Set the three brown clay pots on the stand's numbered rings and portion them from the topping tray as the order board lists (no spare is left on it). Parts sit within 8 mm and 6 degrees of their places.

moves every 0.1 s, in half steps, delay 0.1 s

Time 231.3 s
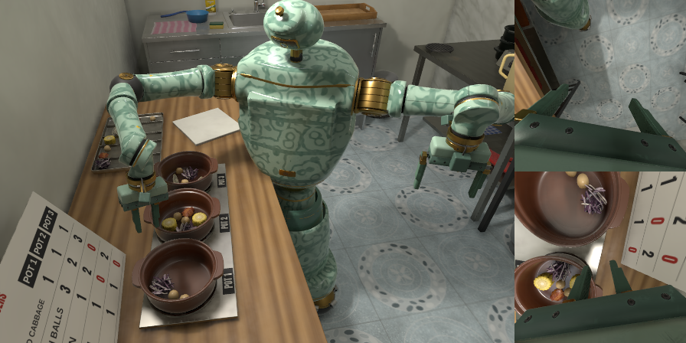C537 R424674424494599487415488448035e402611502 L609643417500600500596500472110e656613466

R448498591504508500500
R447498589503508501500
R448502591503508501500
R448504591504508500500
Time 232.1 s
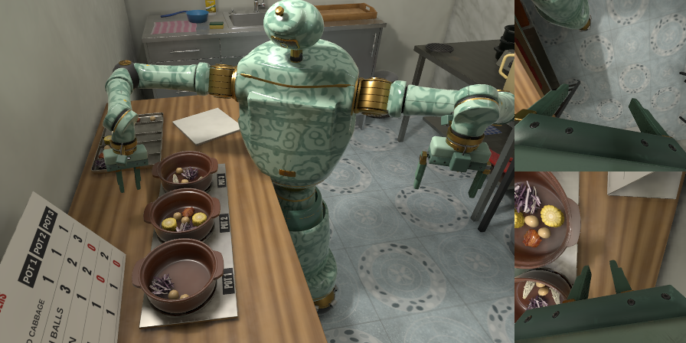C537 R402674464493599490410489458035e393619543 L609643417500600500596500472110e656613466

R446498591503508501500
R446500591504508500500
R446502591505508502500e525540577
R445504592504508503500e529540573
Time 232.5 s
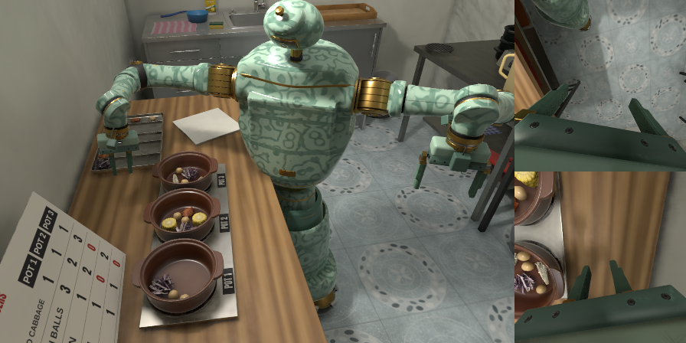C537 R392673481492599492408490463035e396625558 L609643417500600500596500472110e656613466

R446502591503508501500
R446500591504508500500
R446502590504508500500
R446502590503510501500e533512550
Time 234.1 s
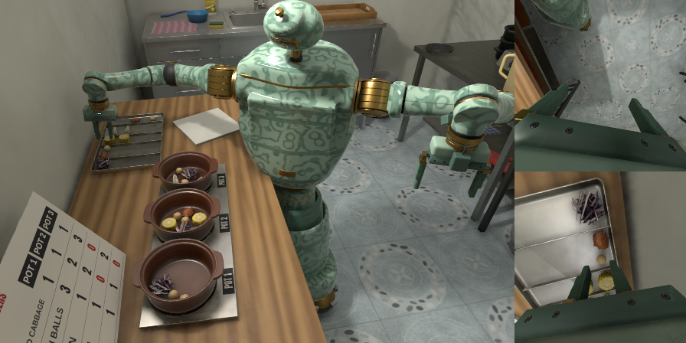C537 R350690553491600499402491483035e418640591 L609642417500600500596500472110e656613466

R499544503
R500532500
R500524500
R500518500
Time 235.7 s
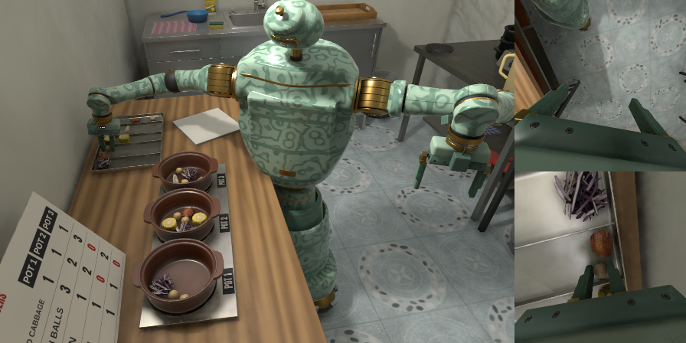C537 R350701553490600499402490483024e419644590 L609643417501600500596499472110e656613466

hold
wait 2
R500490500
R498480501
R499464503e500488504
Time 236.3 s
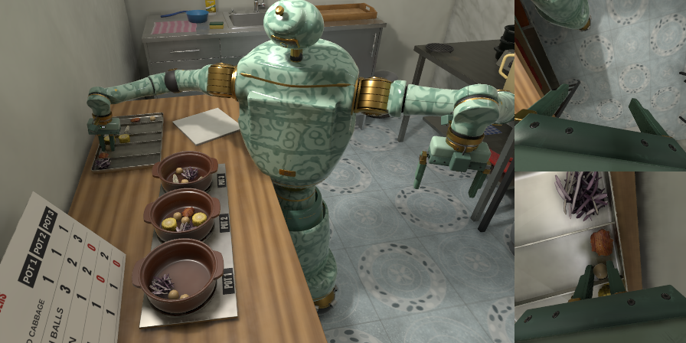C537 R350699554490600499402490483024e418643590 L609643417501600500596499472110e656613466

R501448502e498482505
R503428494e496470505
R507418483e490462503
R519426463e489466497
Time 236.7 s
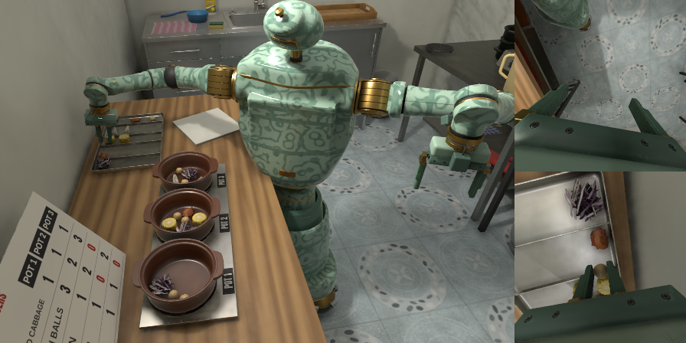C537 R350686552490599499402490483024e417637591 L609642416501600500596499472110e656613466

R535442441e486476491
R544460425501498497500e484486486
R550478419e481494481
R551492417e479500477
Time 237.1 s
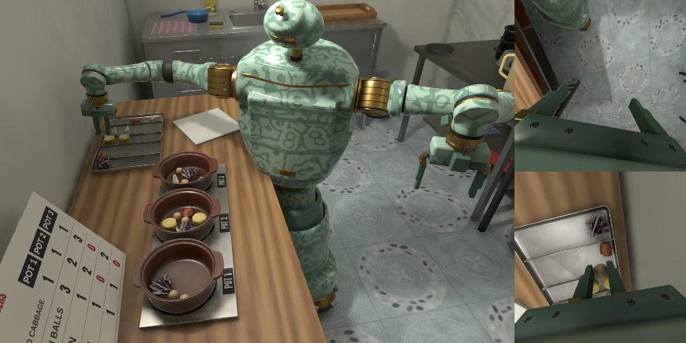C537 R358675539491600499402491482024e414633588 L609643416501600500596499472110e656613466

R553500416501500497500e476502472
R554500413500498496500e472502465
R555500412e471500461
R555500415499498498500e470496455
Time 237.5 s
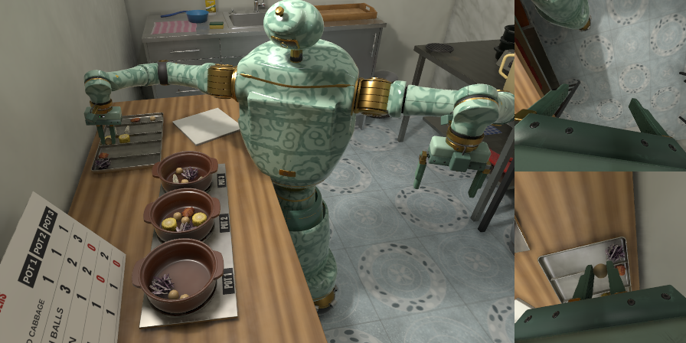C537 R370674520492600500402492482024e408633581 L609643417501600500596500472110e656614466

R553500416499498498500e469494449
R552498414499498498500e466488443
R552500414499498498500e466482439
R553502416
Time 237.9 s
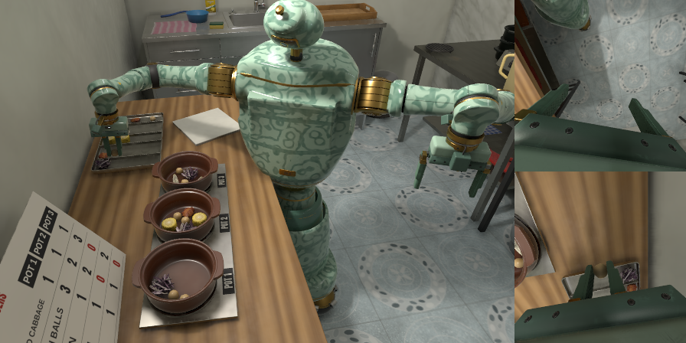C537 R380674503493600500402493480024e402631572 L609642417501600500596499472110e656613466

R552498414498498496500
R553498416
R554498417499498498500
R551500417499498498500e483456416
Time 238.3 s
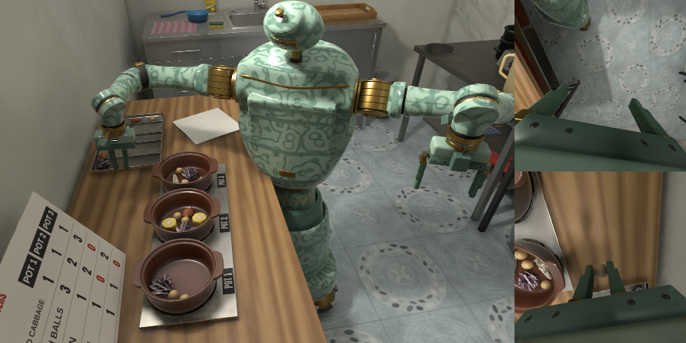C537 R391674484494600500402494479024e396625557 L609642417501600500596499472110e656614466

R551500417e490454413
R551498417498498496500e495460410
R551500417
R552498414
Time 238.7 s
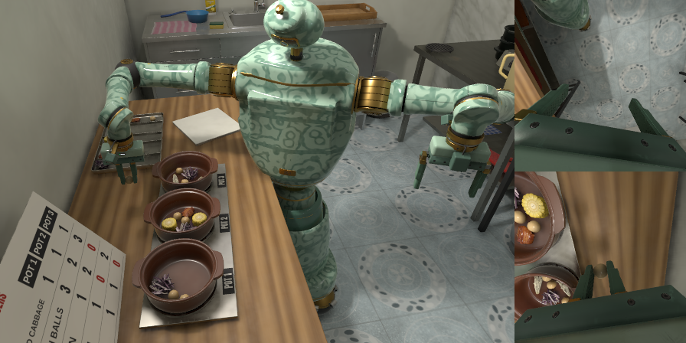C537 R404674464496600501403496478024e393615532 L609643417501600500596499472110e656613466

R552498414499498498500
R552498414
R552498414498498496500
R551500412
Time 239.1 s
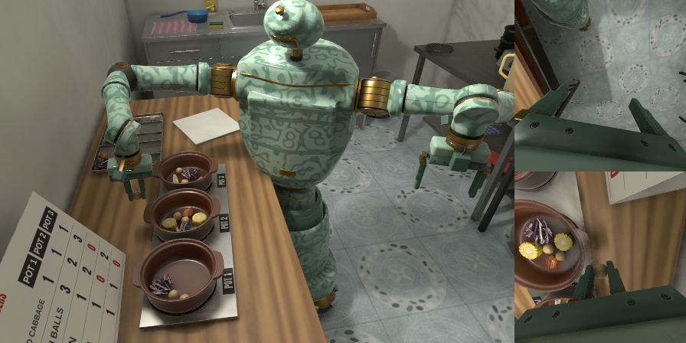C537 R416674445497600501403497477024e398611511 L609643417501600500596499472110e656613466

R551502412
R551500412499498498500
R550500410
R548500411497498499500
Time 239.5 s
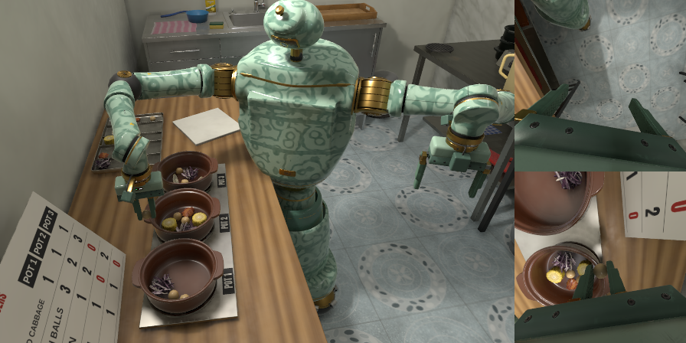C537 R427674425499600502403499475024e408611491 L609643417501600500596499472110e656613466

R547502414497498499500
R548510416
R547520418497498499500
R535542441
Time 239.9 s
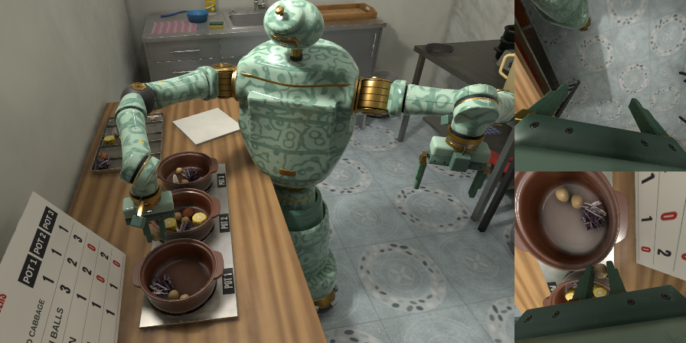C537 R436675409499600502403500475024e420613478 L609643417501600500596499472110e656613466

R518564466497500499500
R506564486
R503552496
R500540500
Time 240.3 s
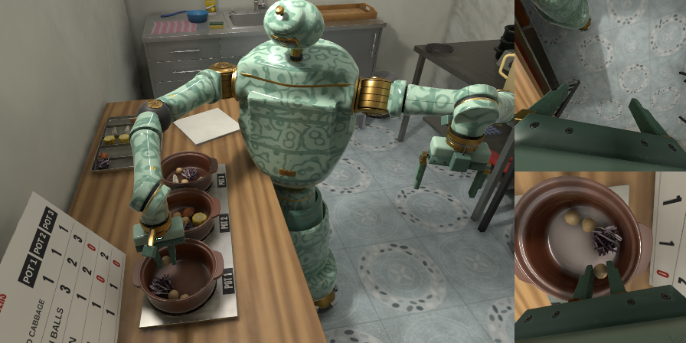C537 R442687400501600502403501474024e430621470 L609643416501600500596499472110e656613466

R498530501
R499522503
R499516503
R498510501
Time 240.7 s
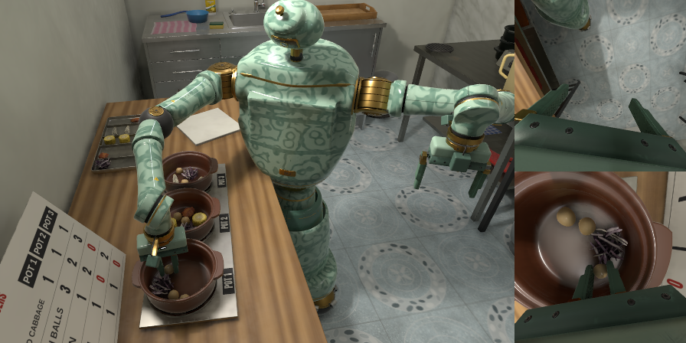C537 R442695400500600501403501474024e430625469 L609643417501600500596499472110e656613466

hold
hold
hold
R501498502500500500509
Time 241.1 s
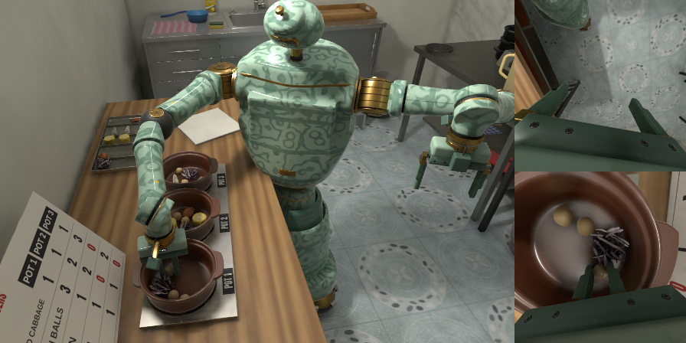C537 R442696400500600501403500474024e430626469 L609643417501600500596500472110e656613466

hold
hold
hold
hold
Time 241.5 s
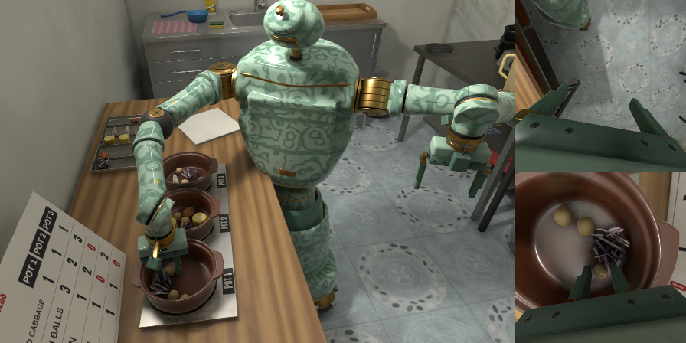C537 R442696400500600501403501474033e430626469 L609643417501600500596500472110e656613466

hold
hold
R500490500
R500480500
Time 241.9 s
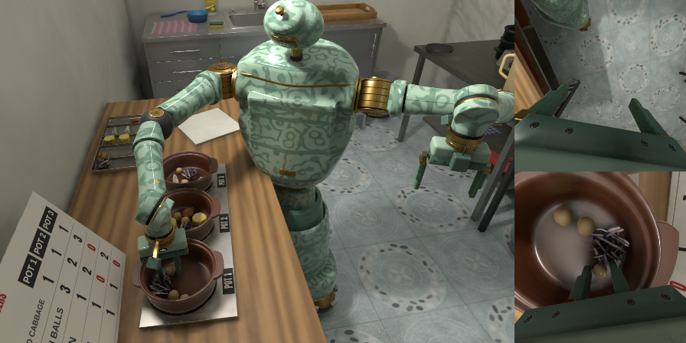C537 R442695400500600501403501474033e430625469 L609643417501600500596499472110e656613466

R500464500
R501448502
R498428505
R495420516500502500518
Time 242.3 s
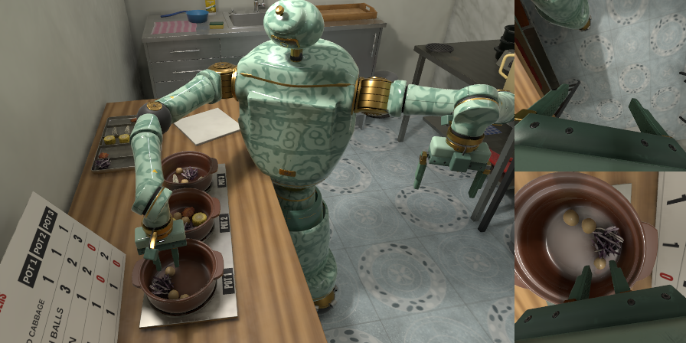C537 R442686400500600501403500474033e429621470 L609643416501600500596500472110e656613466

R482436543500506500500
R468458571502510499500
R460480587502510499500
R460494591502510499500
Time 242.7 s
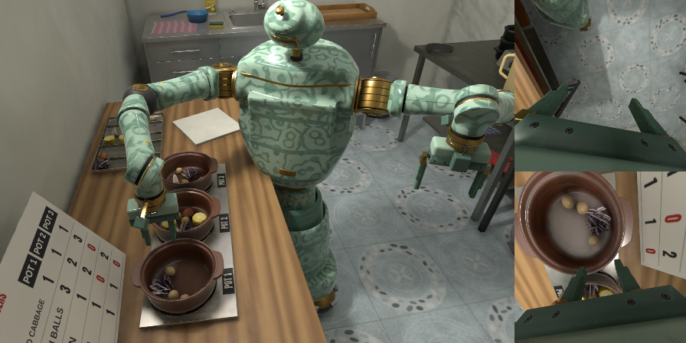C537 R436674414500600500402500480051e415612482 L609643417500600500596500472110e656613466

R458500592502512499500
R454502592502512499500
R453504590502512499500
R452502589502512499500
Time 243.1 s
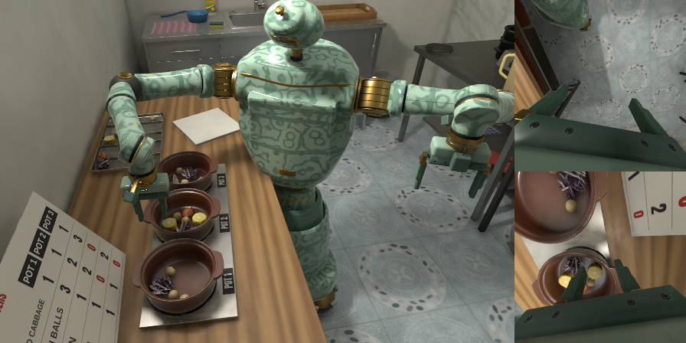C537 R428674431500600500401500488051e405611496 L609643417500600500596500472110e656613466

R455500591502512499500
R459498594503514501500
R459498594503512501500
R457500590502512499500
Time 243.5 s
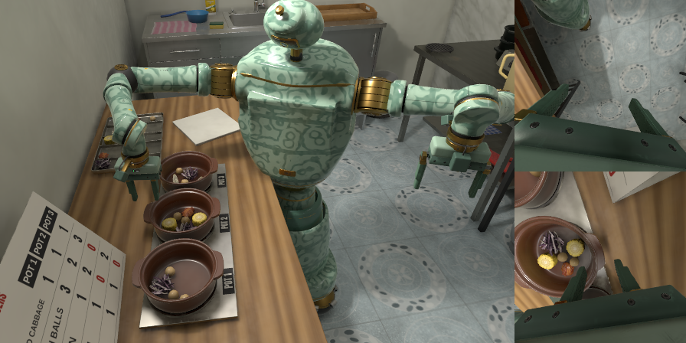C537 R417674453500600500400500498051e395614522 L609643417500600500596500472110e656613466

R458500592502512499500
R457498595502512499500
R457500595503512501500
R456502593501512502500
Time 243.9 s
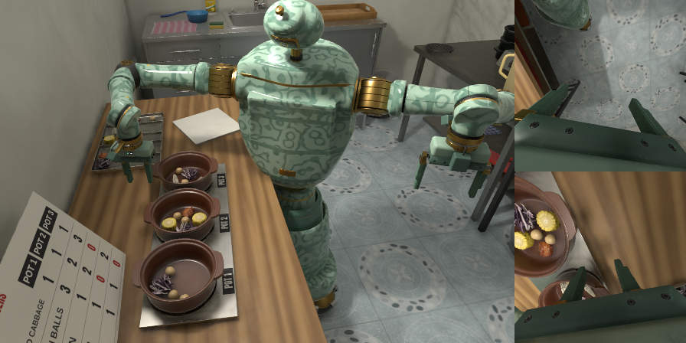C537 R409674471501600500400501506051e393618539 L609643417500600500596500472110e656613466

R455502591500512500500e518544594
R454500590502512499500e524546589
R456500589503512501500e530542583
R457502590503512501500e536534581
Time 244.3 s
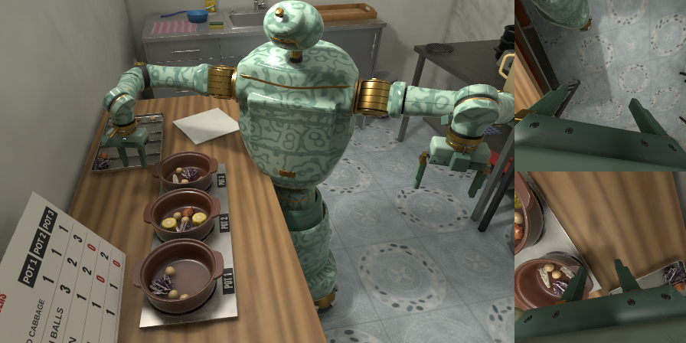C537 R398674493501600500401501516051e399629565 L609643416500600500596500472110e656614466

R457502595503512501500
R455500594503512501500
R455500591503512501500
R455502591503512501500e545508560
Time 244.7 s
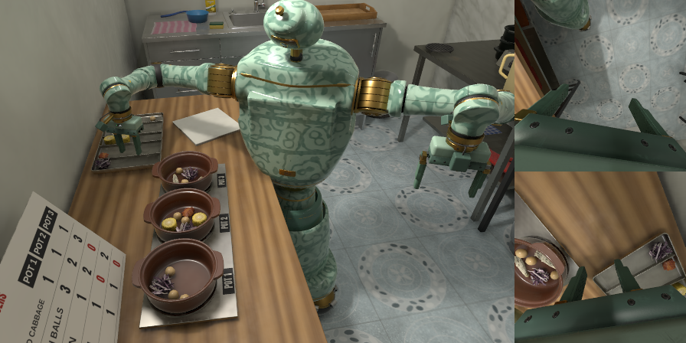C537 R390674511501600500403501524051e406633578 L609643417501600500596500472110e656613466

R455500594501512502500e547506554
R455498596500512500500e544498549
R455500596502512499500e540492542
R455502594503512501500e537492537
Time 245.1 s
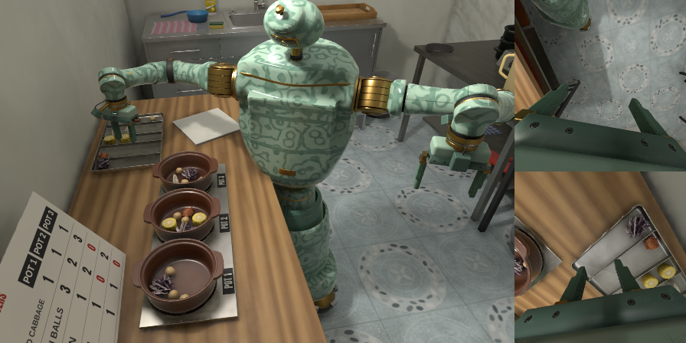C537 R381674531501600500406501533051e416634591 L609642417500600500596500472110e656613466

R454502592503512501500e535492531
R454502592503514501500e529490525
R455504594501512502500e525492521
R459510594501512502500e523494517
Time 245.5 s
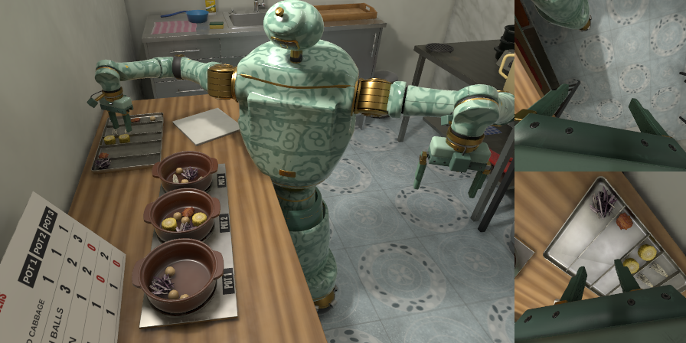C537 R370675554501600500409501543051e425632598 L609643416500600500596500472110e656613466

R460526591503512501500e517502511
R463542580503510501500
R473556555501506502500
R485562533501504502500
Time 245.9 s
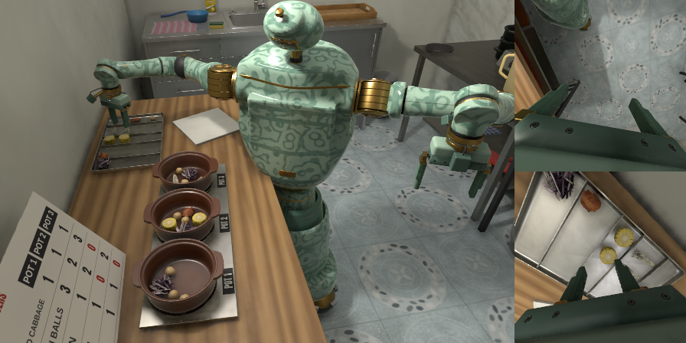C537 R363684570501600500413501549051e428635600 L609642417500600500596500472110e656614466

R493554513e502516499
R496542505e502510499
R499530503
R501520502
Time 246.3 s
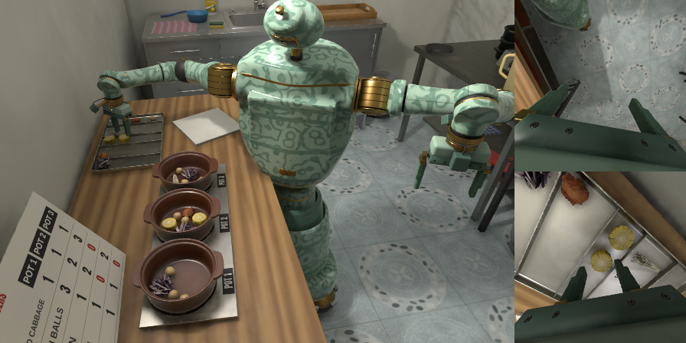C537 R362694572501600501413501550051e428638600 L609643417501600500596499472110e656613466

R500508500
hold
hold
R500500500
hold
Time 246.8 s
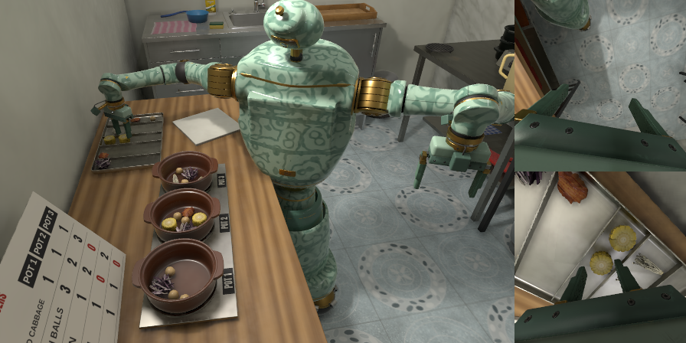C537 R362695572501600501413500550051e428639599 L609643417501600500596499472110e656613466

hold
R500500500
R501504502
R501508502
R501508502
R500508500e501494502
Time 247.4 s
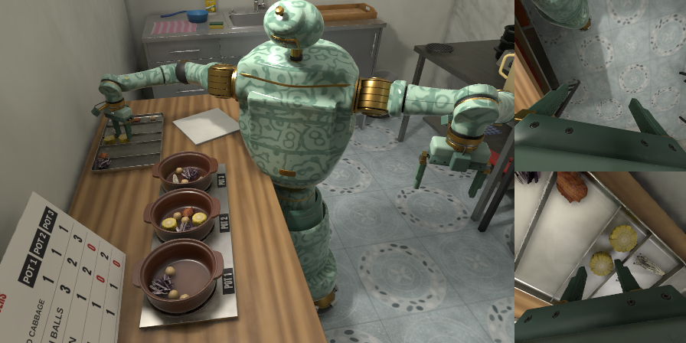C537 R362696572501600501413500550051e429639599 L609643417501600500596499472110e656613466

R500508500e498490501
R500508500e498492501
R500508500e500500500
R501508502e502506499
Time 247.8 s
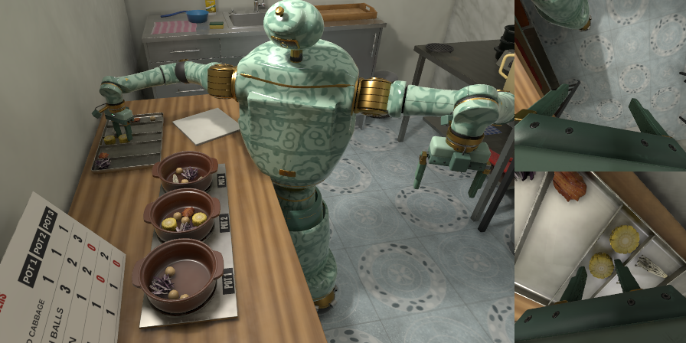C537 R362698572501600501413500550051e428638600 L609643417501600500596500472110e656613466

R501508502
R499504498
hold
hold
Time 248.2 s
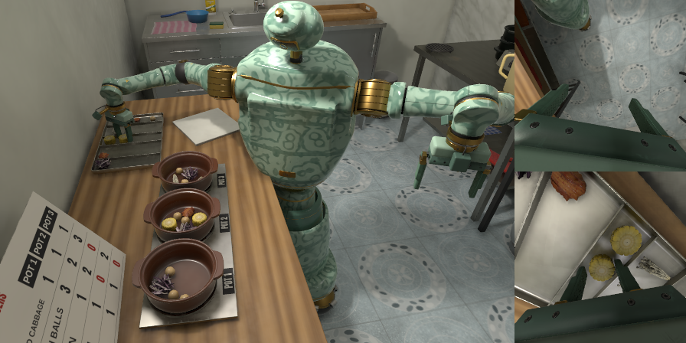C537 R362700572501600501413500550051e428639599 L609643416501600500596499472110e656614466

hold
hold
R500500500500500500497
R501500502500500500496
hold
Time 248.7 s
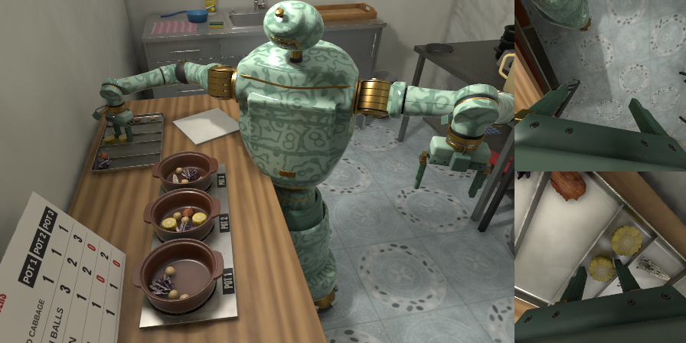C537 R362700572501600501413500550047e428639599 L609643417501600500596499472110e656614466

R500498500500500500497
hold
R500500500500500500497
hold
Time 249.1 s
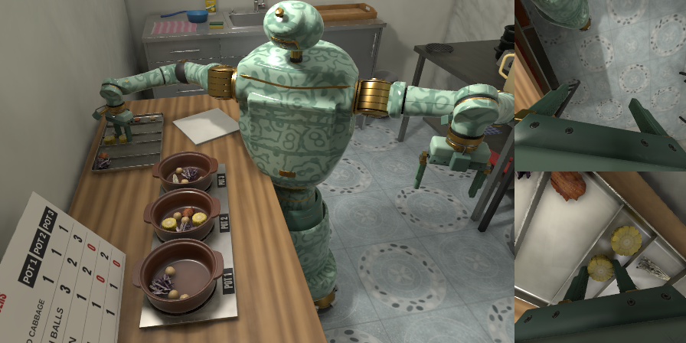C537 R362700572501600501413500550042e428639599 L609643417501600500596499472110e656614466

R501500502500500500497
hold
hold
R500500500
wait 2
R500492500
R500480500
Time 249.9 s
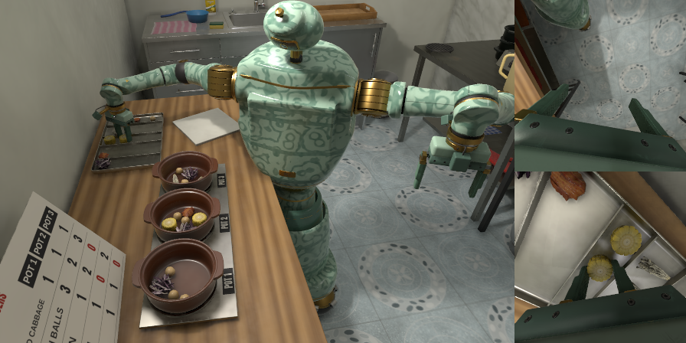C537 R362699572501600501413500550041e428638599 L609643417501600500596499472110e656614466

R500460500
R501442497
R505426488e498466505
R510416477e497464504
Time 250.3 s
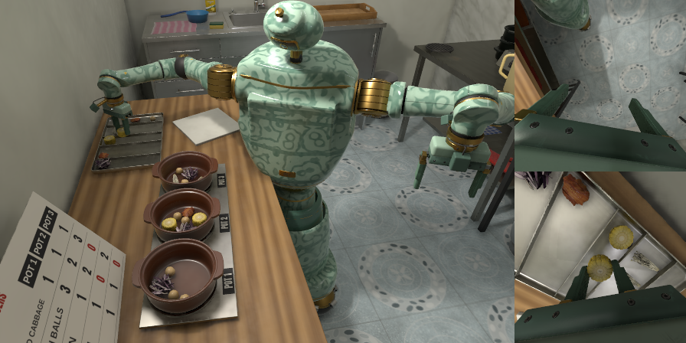C537 R362687571501600501413500550041e428632601 L609643417501600500596500472110e656613466

R522426457499498498500e496468502
R536446436499496498500
R546468419500494500500
R549488413500494500500
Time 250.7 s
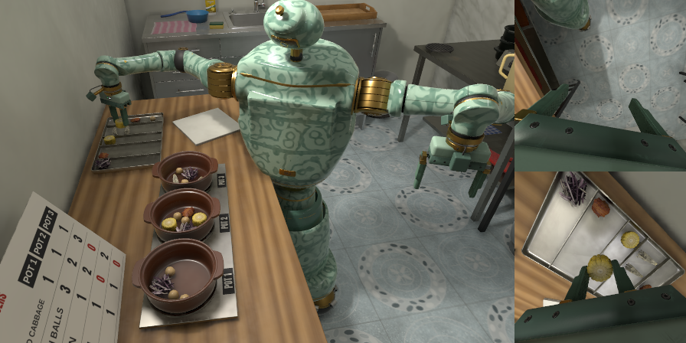C537 R369674558500600501412500547041e427627600 L609643417501600500596499472110e656613466

R552496409499494498500e480512483
R551496408499494498500e472516476
R549496409499494498500e464512469
R547498410499496498500e463510468
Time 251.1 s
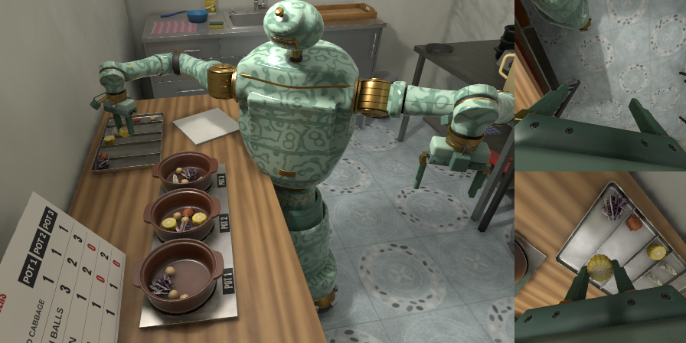C537 R380673537500600501410500543041e421629596 L609643416501600500596499472110e656613466

R550500410499496498500e458510459
R552500409499494498500
R553498411498494501500
R554500413498494501500
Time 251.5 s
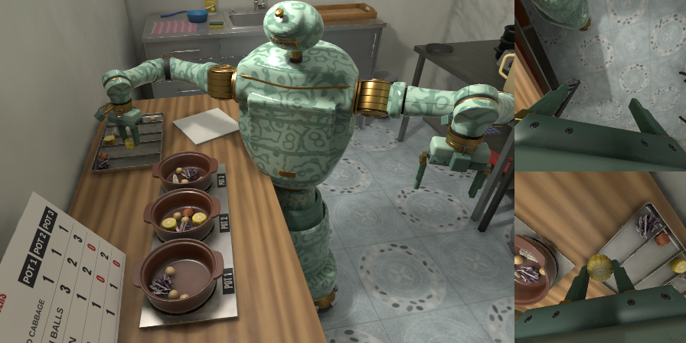C537 R391673518500600501408500540041e411630586 L609642417501600500596499472110e656614466

R552502409499494498500
R552504405499494498500
R553502407
R553500407497496499500
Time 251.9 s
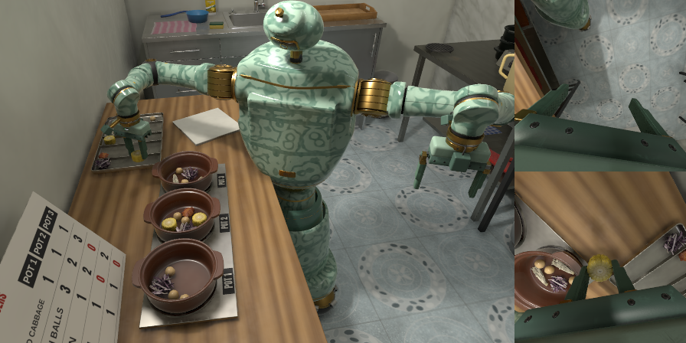C537 R402674497500600502407500536041e400627569 L609643417501600500596499472110e656614466

R552498409497494499500
R550500410499494498500
R550500410499494498500e480464398
R552500409498494501500e487462394
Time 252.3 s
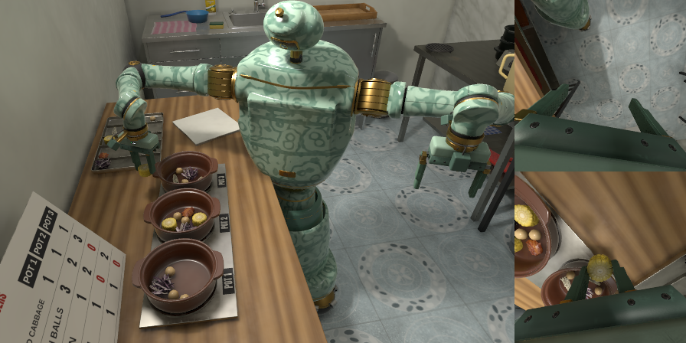C537 R412674480501600502406500533041e395623552 L609643417501600500596499472110e656614466

R551496408498496501500e497464391
R548496407497496499500e506472395
R548498407497494499500
R547500410497494499500
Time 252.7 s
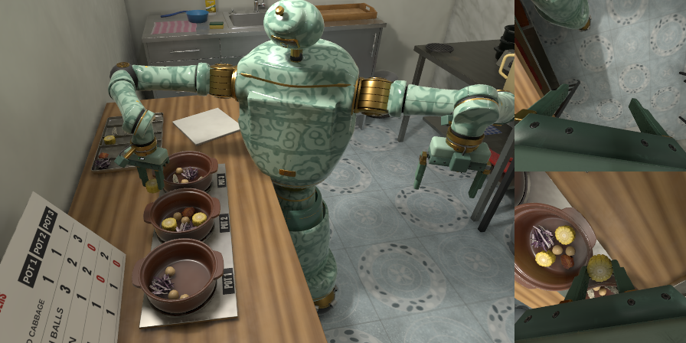C537 R423674460501600501404500529041e394615528 L609643416501600500596499472110e656613466

R549498409497494499500
R551498408
R551500408498494501500
R551500408498494501500
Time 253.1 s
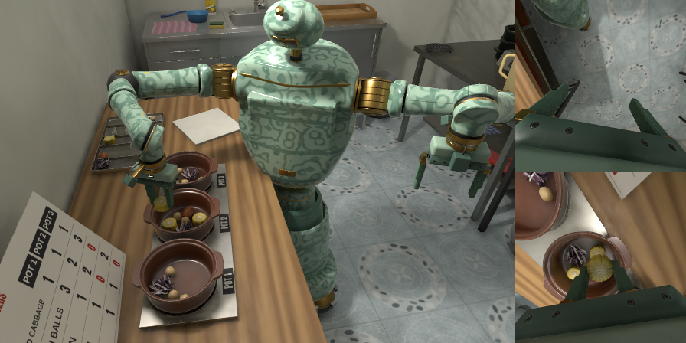C537 R434674440501600502403500525041e400613506 L609643417501600500596499472110e656613466

R550498410497494499500
R548500411497494499500
R546506408498496501500
R546514410498496501500
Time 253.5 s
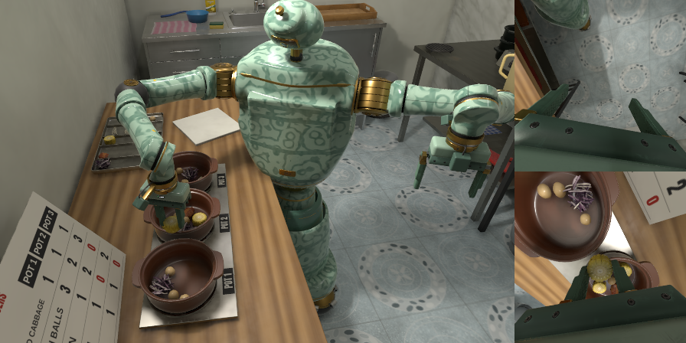C537 R445674420501600502402501521041e411613486 L609643417501600500596499472110e656613466

R539536428
R526556450496496500500
R511562474
R503556492498500501500
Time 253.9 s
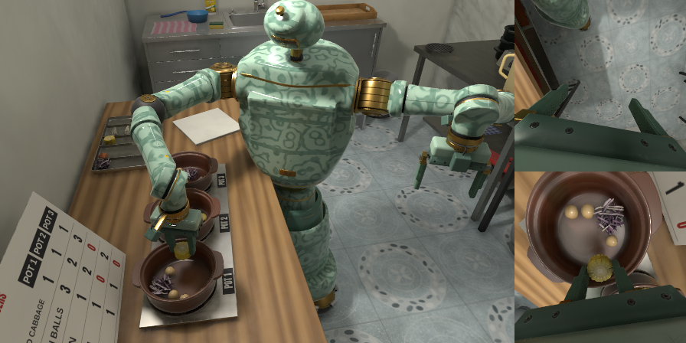C537 R452684406501600501402501518041e425618473 L609643416501600500596499472110e656613466

R499544498
R500532500
R500522500
R500516500
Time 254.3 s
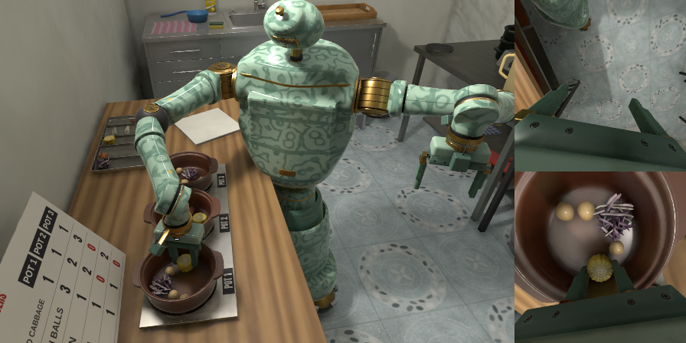C537 R452693405501600501402501518041e427624471 L609643417501600500596499472110e656613466

hold
R498502501
hold
hold
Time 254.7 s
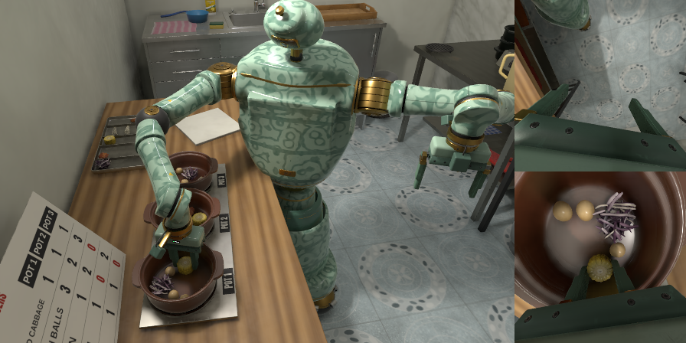C537 R452695405501600501402501518041e427625471 L609643417501600500596500472110e656613466

R501498502500500500508
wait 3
R500500500
hold
hold
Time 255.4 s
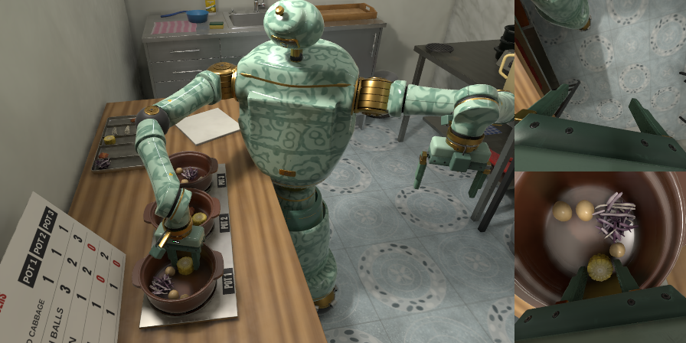C537 R452695405501600501402501518049e427625471 L609643417501600500596500472110e656613466

hold
R500490500
R500478500
R499462503
R498446505
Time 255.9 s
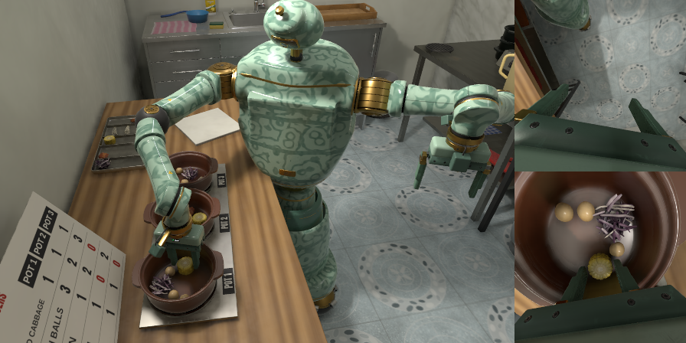C537 R452692405501600501402500518049e427624471 L609643417501600500596500472110e656613466

R493430513
R486422525500498500497
R472442551500496500508
R456468575500494500497
